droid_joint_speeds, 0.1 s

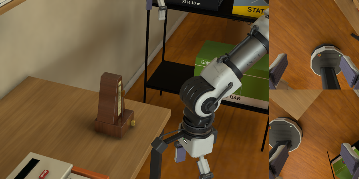R joints 171 62 114 -68 -70 23, 419 -493 1125, 0 0 -100, 0 -100 0, 96. L joints 120 0 68 0 -52 0, 680 247 1049, 0 0 -100, 0 -100 0, 96. Torso joints 759. Camera 1130 904 1766, -35 -77 -53, -92 40 2

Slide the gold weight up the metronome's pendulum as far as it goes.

[-0.01, -0.01, -0.01, 0.02, 0.00, -0.01, 0.16, 0.01, -0.01, 0.00, 0.00, -0.01, 0.01, 0.00, 0.000]
